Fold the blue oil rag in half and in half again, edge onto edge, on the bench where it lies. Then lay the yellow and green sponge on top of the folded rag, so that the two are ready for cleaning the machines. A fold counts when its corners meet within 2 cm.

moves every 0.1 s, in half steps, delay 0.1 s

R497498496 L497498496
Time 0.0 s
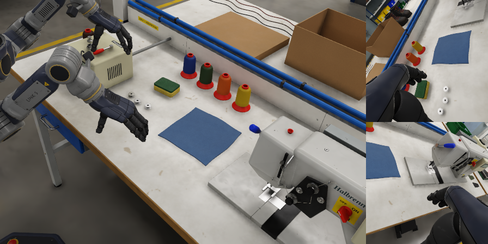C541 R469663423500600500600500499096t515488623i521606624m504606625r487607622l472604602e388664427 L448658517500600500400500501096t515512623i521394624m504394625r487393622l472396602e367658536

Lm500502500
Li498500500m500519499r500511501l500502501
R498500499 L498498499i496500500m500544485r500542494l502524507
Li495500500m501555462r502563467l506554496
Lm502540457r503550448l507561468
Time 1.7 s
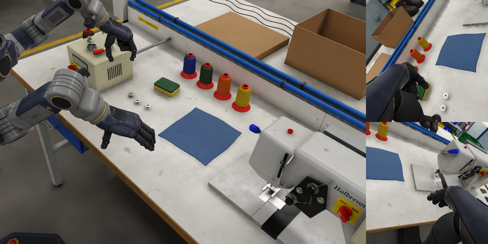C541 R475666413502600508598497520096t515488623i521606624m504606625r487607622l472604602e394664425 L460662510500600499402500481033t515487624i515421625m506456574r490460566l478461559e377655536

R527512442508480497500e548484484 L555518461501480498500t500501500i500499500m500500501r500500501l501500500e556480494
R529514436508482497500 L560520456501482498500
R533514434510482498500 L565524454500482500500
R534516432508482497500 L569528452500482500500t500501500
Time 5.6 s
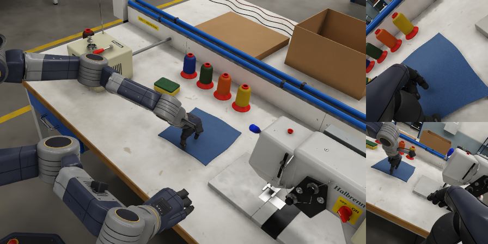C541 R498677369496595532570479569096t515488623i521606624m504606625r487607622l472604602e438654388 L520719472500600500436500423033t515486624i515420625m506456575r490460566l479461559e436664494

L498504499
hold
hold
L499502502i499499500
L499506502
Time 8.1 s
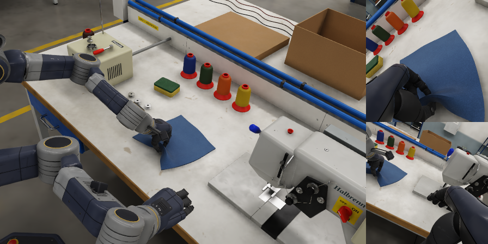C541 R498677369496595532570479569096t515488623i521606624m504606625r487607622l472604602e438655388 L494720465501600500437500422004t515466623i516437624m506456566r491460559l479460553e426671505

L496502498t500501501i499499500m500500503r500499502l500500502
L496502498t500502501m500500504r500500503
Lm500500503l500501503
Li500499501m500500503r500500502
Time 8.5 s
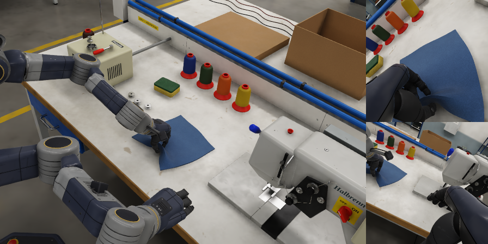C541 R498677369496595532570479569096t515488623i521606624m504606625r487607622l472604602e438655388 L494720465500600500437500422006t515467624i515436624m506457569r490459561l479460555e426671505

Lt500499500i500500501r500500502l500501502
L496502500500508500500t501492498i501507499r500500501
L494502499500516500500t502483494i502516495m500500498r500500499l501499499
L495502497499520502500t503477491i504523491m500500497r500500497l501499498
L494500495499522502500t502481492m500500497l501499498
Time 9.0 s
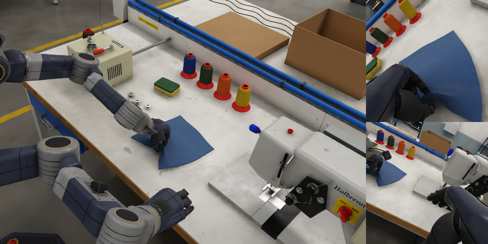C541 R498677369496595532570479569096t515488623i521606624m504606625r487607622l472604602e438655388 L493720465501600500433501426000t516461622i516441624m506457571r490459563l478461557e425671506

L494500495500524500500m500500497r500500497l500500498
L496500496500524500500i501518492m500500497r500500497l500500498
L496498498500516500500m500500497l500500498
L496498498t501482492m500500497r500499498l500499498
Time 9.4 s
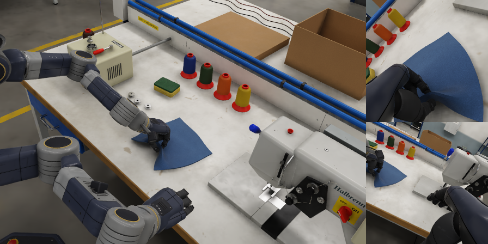C541 R498677369496595532570479569096t515488623i521606624m504606625r487607622l472604602e438655388 L492720464500600500421500439000t517459622i516443623m507457566r490459559l479460554e422671510

L498494499i504519492m500499498r500499498l500499498e504490502
L498490499
L498486499m500499499r499499499l500499499
L500482500t499481492
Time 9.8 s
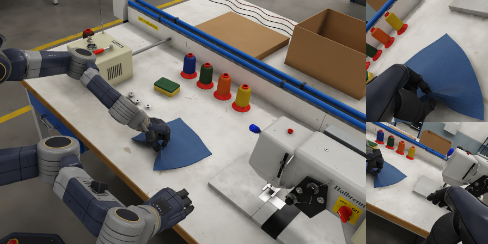C541 R498677369496595532570479569096t515488623i521606624m504606625r487607622l472604602e438655388 L492719464500600500419500441000t519459622i522443624m507456563r490458557l478459552e422669511

L502476501r499499499
L504472502r500499499
L506470505
L511470510
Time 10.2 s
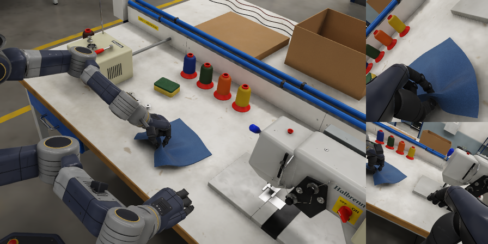C541 R498677369496595532570479569096t515488623i521606624m504606625r487607622l472604602e438655388 L493715464500600500419500441000t519459622i524444624m507455563r490457556l478458551e423667511

L518470513
L522472518
L528476520498500504500
L534480526494500508500e513476495
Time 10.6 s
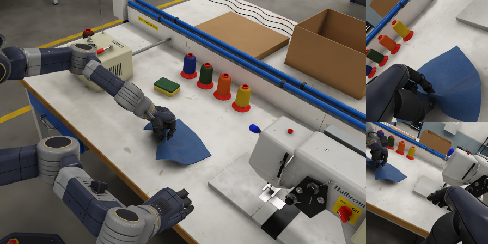C541 R498677369496595532570479569096t515488623i521606624m504606625r487607622l472604602e438655388 L497709467500600500419500441000t517458622i524444624m507455563r490457556l478458551e424664511

L538486528490500511500
L539494529489500513500
L526498520
L508498506497500501500i496518492
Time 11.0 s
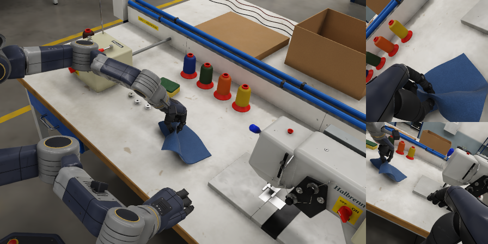C541 R498677369496595532570479569096t515488623i521606624m504606625r487607622l472604602e438655388 L505706473491599494420489441000t516458622i524444624m507455563r490457556l478458551e426660510

hold
L496498498500500500500
Lt502482492
hold
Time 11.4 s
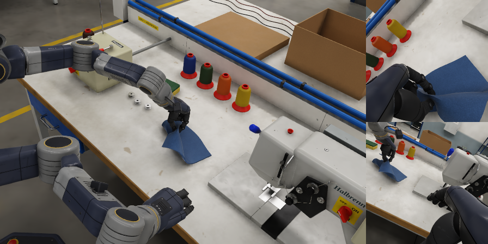C541 R498677369496595532570479569096t515488623i521606624m504606625r487607622l472604602e438655388 L507706474490599493420488441000t515458622i524445624m507455563r490457556l478458551e427660510

hold
Lt503482492
hold
hold
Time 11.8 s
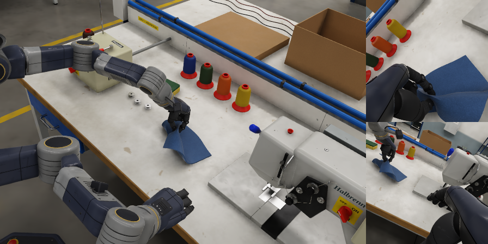C541 R498677369496595532570479569096t515488623i521606624m504606625r487607622l472604602e438655388 L507706474490599493420488441000t515457622i524445624m507455563r490457556l478458551e427660510

hold
hold
hold
hold
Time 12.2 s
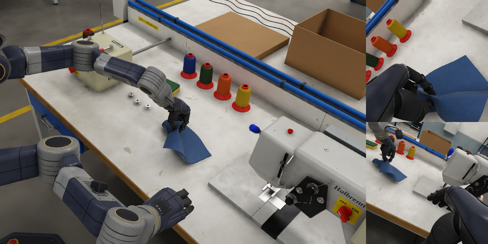C541 R498677369496595532570479569096t515488623i521606624m504606625r487607622l472604602e438655388 L507706474490599493420488441000t515457622i524445624m507455563r490457556l478458551e427660510

hold
hold
hold
hold
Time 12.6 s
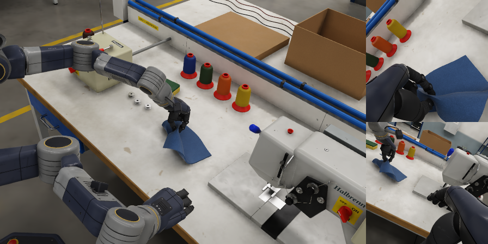C541 R498677369496595532570479569096t515488623i521606624m504606625r487607622l472604602e438655388 L507706474490599493420488441000t515457622i524445624m507455563r490457556l478458551e427660510

hold
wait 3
L498498499499500502500
L506498496495494506500
L517500493488486512500
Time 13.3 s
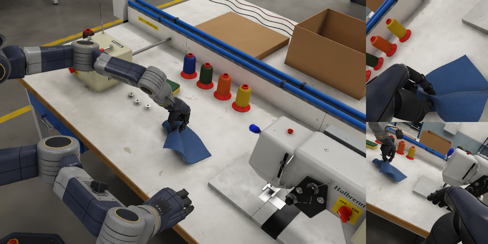C541 R498677369496595532570479569096t515488623i521606624m504606625r487607622l472604602e438655388 L507706474489599492421486441000t515457622i524445624m507455563r490457556l478458551e427660509

L524502492485482517500
L527506491482480518500
L525512495483480516500
L523516498483482516500
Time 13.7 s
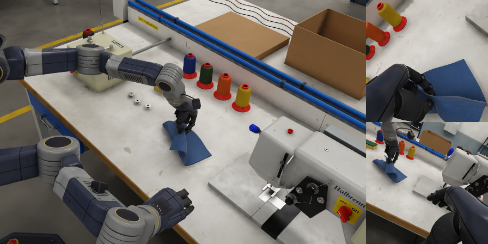C541 R498677369496595532570479569096t515488623i521606624m504606625r487607622l472604602e438655388 L512707472479595477432469433000t514457622i524445624m507455563r490457556l478458551e433659502

L518518500487484513500
L513518502491488509500i496518492
L506510501496494504500
Lt505482492i499519491
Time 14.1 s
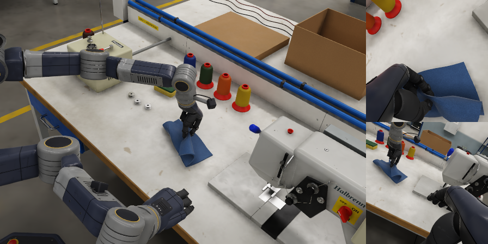C541 R498677369496595532570479569096t515488623i521606624m504606625r487607622l472604602e438655388 L516711471472590466443457430000t510457621i517445624m507455563r490457556l478458551e438657493

Lt508481493i504520491
L496498500
Lt508481492
Lt508481492i504521490
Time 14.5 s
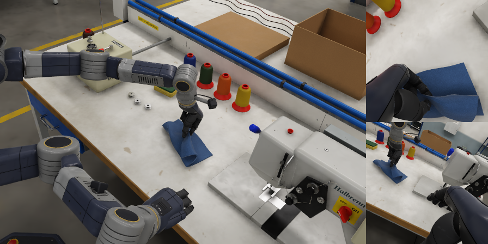C541 R498677369496595532570479569096t515488623i521606624m504606625r487607622l472604602e438655388 L516711471473590466443457430000t509457622i516444624m507455563r490457556l478458551e438657492

hold
hold
hold
hold
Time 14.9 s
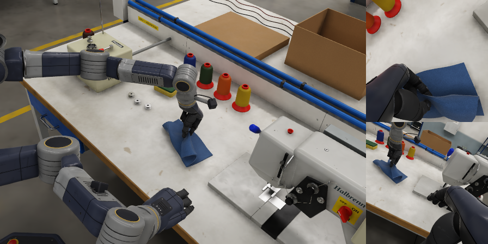C541 R498677369496595532570479569096t515488623i521606624m504606625r487607622l472604602e438655388 L516711471473590466443457430000t509457622i516444624m507455563r490457556l478458551e438657492

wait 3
Lt508487495i503515493m500500501r500500501l500501501
Lt506506501i500498499m500502504r500501504l500500503
Lt506524503i499481501m500501506r500502508l501502507
Lt506529503i498477501m500501509r500501505l501501504
Lt503524501i499480501l500501502
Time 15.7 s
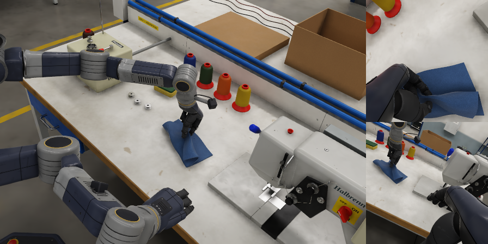C541 R498677369496595532570479569096t515488623i521606624m504606625r487607622l472604602e438655388 L516711471473590466443457430002t513464623i516439624m507457567r490459560l478459555e438657492

Lt501511500i500492500m499500505r500500502l500500502
Lt500503500
Lr500500502
Lt500499500r500500502
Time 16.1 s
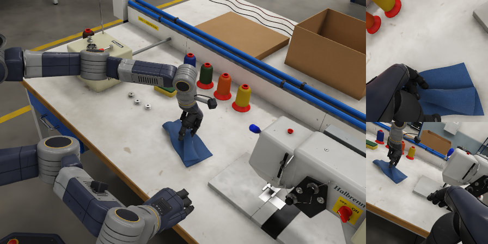C541 R498677369496595532570479569096t515488623i521606624m504606625r487607622l472604602e438655388 L516711471473590466443457430033t515487625i515420625m506457574r490459564l478460558e438657492

Ll501501501
Lr500501501
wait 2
L500492500508506493500
L502484501517512484500
L499478497522514478500
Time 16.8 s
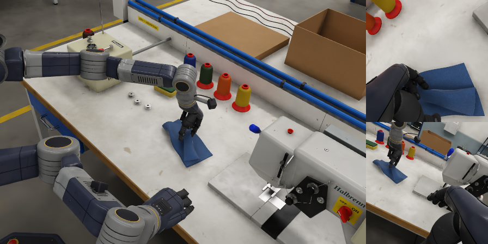C541 R498677369496595532570479569096t515488623i521606624m504606625r487607622l472604602e438655388 L516711472474591469441459430032t515486625i515420625m506457574r490460566l479461560e438657493

L496474496525516477500e487496527
L492470494525516477500e487492527
L492470494521514479500e489490521
L494482495512508488500
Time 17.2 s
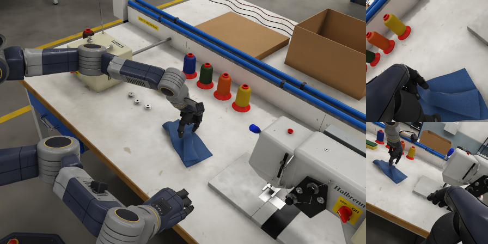C541 R498677369496595532570479569096t515488623i521606624m504606625r487607622l472604602e438655388 L517706472488599488428483432032t515486625i515420625m506457574r490460566l479461560e435657500

L496494496504502496500
hold
hold
L496498491510502489500t500504500i500496500
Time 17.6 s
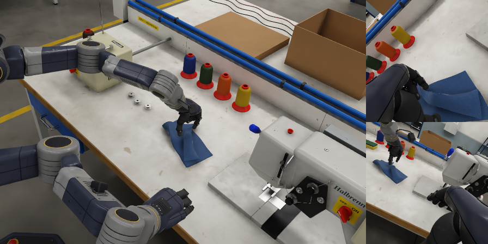C541 R498677369496595532570479569096t515488623i521606624m504606625r487607622l472604602e438654388 L516704471494600494425492434032t515486625i515420625m506457574r490460566l479461560e434656502

L494496481518504478500t500511500i500490500
L492496476521504475500
L493500474521504475500
L495506470521506475500i500498500
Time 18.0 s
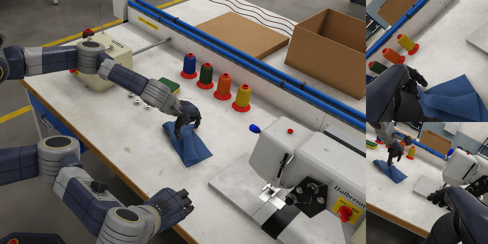C541 R498677369496595532570479569096t515488623i521606624m504606625r487607622l472604602e438654388 L516703469507600505424509436045t515495625i515412625m506457574r490460566l479461560e433657502

L496512471521506475500
L495518478521504475500e507508486
L497522483520504474500
L497522487519504476500
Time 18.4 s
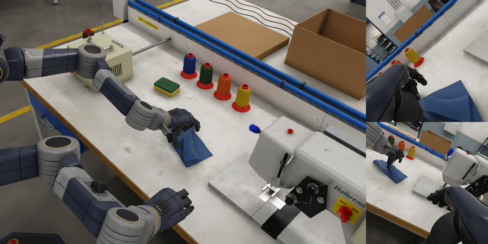C541 R498677369496595532570479569096t515488623i521606624m504606625r487607622l472604602e438655388 L516706464526594520425533442049t515497625i515410625m506457574r490460566l479461560e434660500

L497524492516504481500
L499520497510502489500
L502516501
L507512504501500498500
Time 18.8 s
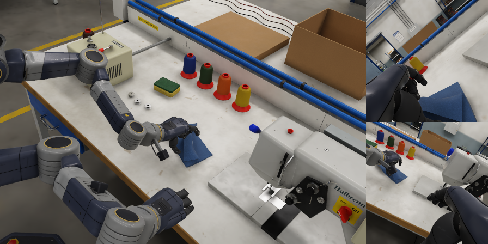C541 R498677369496595532570479569096t515488623i521606624m504606625r487607622l472604602e438655388 L517711463540587530430550449049t515497625i515410625m506457574r490460566l479461560e434663498

L512508508
L518498513
L522488515
L523480516
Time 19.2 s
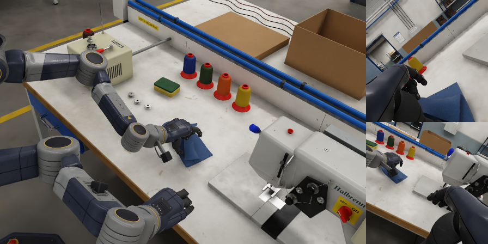C541 R498677369496595532570479569096t515488623i521606624m504606625r487607622l472604602e438655388 L520713464540586530430550449049t515497625i515410625m506457574r490460566l479461560e434664497

L527478518
L529478519e509480496
L525478517
L513486509
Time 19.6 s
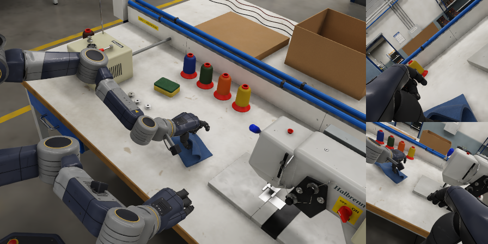C541 R498677369496595532570479569096t515488623i521606624m504606625r487607622l472604602e438655388 L526709468540587530430550449049t515497625i515410625m506457574r490460566l479461560e435661497

L504494502
hold
L497498501
hold
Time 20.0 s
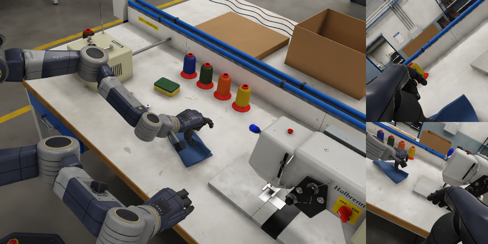C541 R498677369496595532570479569096t515488623i521606624m504606625r487607622l472604602e438655388 L528707469540587530430550449049t515497625i515410625m506457574r490460566l479461560e436660497

hold
hold
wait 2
L497490501502512505500t500499500i500501500
L496480504506524510500t500496500i500505500
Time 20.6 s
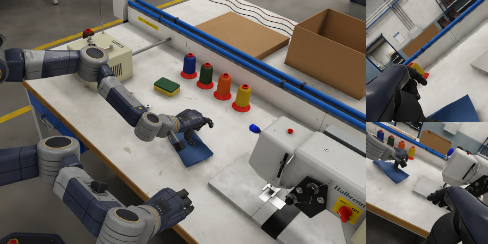C541 R498677369496595532570479569096t515488623i521606624m504606625r487607622l472604602e438655388 L528707469540586530430550449049t515497625i515410625m506457574r490460566l479461560e435660497

L494478513507530513500
L494482517509532513500t500496500
L492484521509534513500t500497500i500503500e473468545
L490486524508534515500t500490500i500511500m501500498r500500498l500500498
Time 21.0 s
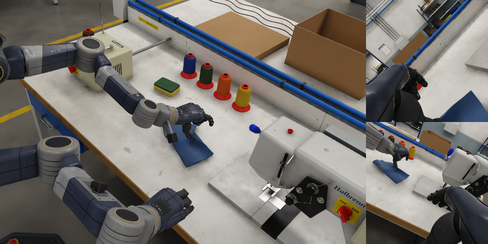C541 R498677369496595532570479569096t515488623i521606624m504606625r487607622l472604602e438655388 L528703472538588527417546468043t515493625i515414625m506457574r490460566l479461560e431655506

L488488528508534515500t500499500i500503500m500499500r500500501l500500501
L490490529509534513500i500497500r500500501l500500501
L488490532509534513500i500493500m500500501r500500501l500500501
L488492534510534516500e476454526
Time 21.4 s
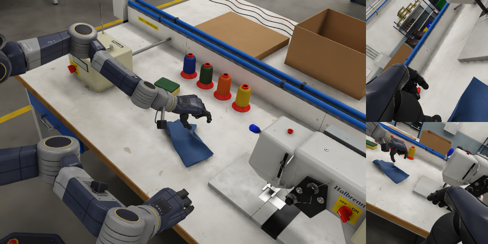C541 R498677369496595532570479569096t515488623i521606624m504606625r487607622l472604602e438655388 L526701478535591523407537494037t515490625i515419626m506456574r490460566l479461560e424648515

Re501500498 L487496536510534516500e479446519
L487498536508534515500
L487498536508534515500
L488496538508534515500
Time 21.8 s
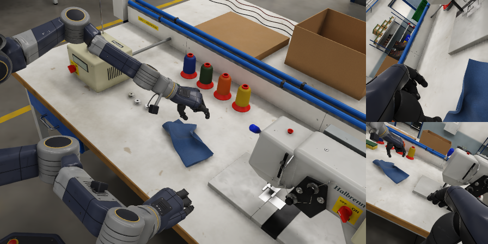C541 R498677369496595532570479569096t515488623i521606624m504606625r487607622l472604602e438655388 L523701486530593522406526521041t515491625i515415626m506457574r490460566l479461560e419637521

L487498536509532513500
L488500532509532513500
L488504528508534515500
L488506528510534516500
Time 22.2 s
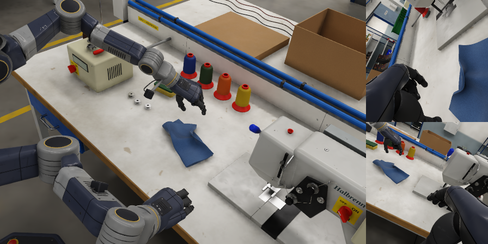C541 R498677369496595532570479569096t515488623i521606624m504606625r487607622l472604602e438654388 L521701494525594522412514545041t515491625i515415626m506457574r490460566l479461560e416633522

L489506526511536514500
L489506521509536513500
L490508520508536515500
L491508518510536516500
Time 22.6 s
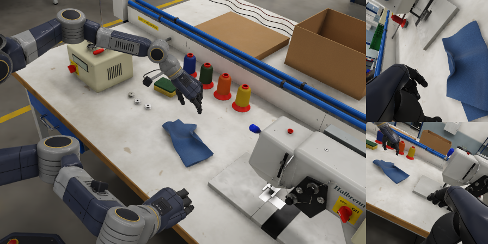C541 R498677369496595532570479569096t515488623i521606624m504606625r487607622l472604602e438654388 L519703501521595522425501567041t515491625i515415626m506457574r490460566l479461560e416642523

L493512514511534514500
L496514509509532513500
L496508504506520510500
L496500498503508504500
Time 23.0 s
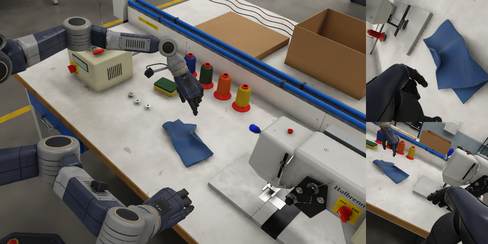C541 R498677369496595532570479569096t515488623i521606624m504606625r487607622l472604602e438655388 L518706504516596524446488583041t515491625i515415626m506457574r490460566l479461560e422646518

Le505492494
L496498498
hold
hold
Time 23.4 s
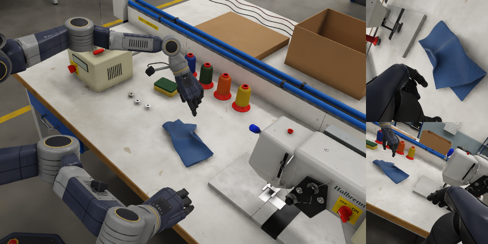C541 R498676369496595532570479569096t515488623i521606624m504606625r487607622l472604602e438654388 L518706504515596524449487585041t515491625i515415626m506457574r490460566l479461560e423645517

hold
L501512498
L505528498
L506540496
